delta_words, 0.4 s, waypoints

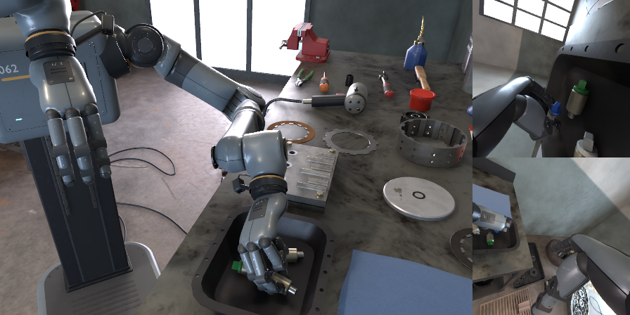R -216 302 507, 0 100 0, 43 0 -90, 96, tips 17 -13 122, 29 106 124, 6 107 125, -18 107 121. L 67 518 457, 42 80 -43, 53 16 83, 17, tips 17 -29 123, 25 -63 124, 6 -61 124, -13 -42 57. Camera 556, 0 53 85, 100 0 0

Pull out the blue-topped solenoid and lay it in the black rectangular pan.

R right 0 L down 17 near 1 cw 1 tipright 3 close 15t506461482i498520492m500520490r500501501
